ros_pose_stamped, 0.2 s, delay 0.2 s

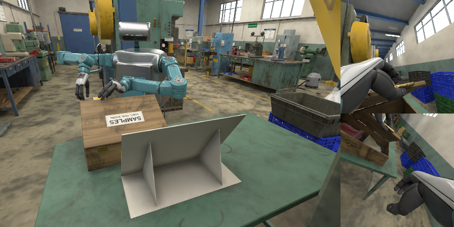R 449 -148 163, 0 1 -100, 96 26 0, 41, tips 15 19 125, 21 74 125, 4 74 125. L 603 121 238, 83 -24 -50, -54 -55 -64, 23, tips 15 -25 124, 21 -63 125, 4 -64 126. Base. Camera 1236 710 502, -86 -34 -38, -37 93 2
right_pose: {position: {x: 0.4494, y: -0.1477, z: 0.1631}, orientation: {x: -0.606, y: -0.795, z: -0.002, w: 0.003}}
right_gripper: {position: 0.0406}
right_thumb: {thumb_x: 0.0153, thumb_y: 0.0188, thumb_z: 0.1248}
right_index: {index_x: 0.0214, index_y: 0.0745, index_z: 0.1251}
right_middle: {middle_x: 0.0041, middle_y: 0.0743, middle_z: 0.1253}
left_pose: {position: {x: 0.6032, y: 0.1212, z: 0.2376}, orientation: {x: -0.735, y: 0.455, z: -0.484, w: 0.135}}
left_gripper: {position: 0.0235}
left_thumb: {thumb_x: 0.0150, thumb_y: -0.0253, thumb_z: 0.1244}
left_index: {index_x: 0.0206, index_y: -0.0635, index_z: 0.1253}
left_middle: {middle_x: 0.0044, middle_y: -0.0642, middle_z: 0.1256}
base: {forward: 0.0000, left: 0.0000, turn_left: 0.000}

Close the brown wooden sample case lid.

right_pose: {position: {x: 0.4494, y: -0.1477, z: 0.1629}, orientation: {x: -0.606, y: -0.795, z: -0.002, w: 0.003}}
right_thumb: {thumb_x: 0.0152, thumb_y: 0.0189, thumb_z: 0.1248}
right_middle: {middle_x: 0.0041, middle_y: 0.0744, middle_z: 0.1247}
left_pose: {position: {x: 0.5877, y: 0.1065, z: 0.1962}, orientation: {x: -0.712, y: 0.467, z: -0.493, w: 0.179}}
left_gripper: {position: 0.0183}
left_thumb: {thumb_x: 0.0156, thumb_y: -0.0315, thumb_z: 0.1241}
left_index: {index_x: 0.0215, index_y: -0.0641, index_z: 0.1252}
left_middle: {middle_x: 0.0044, middle_y: -0.0651, middle_z: 0.1256}
base: {forward: -0.0001, left: 0.0000, turn_left: 0.000}
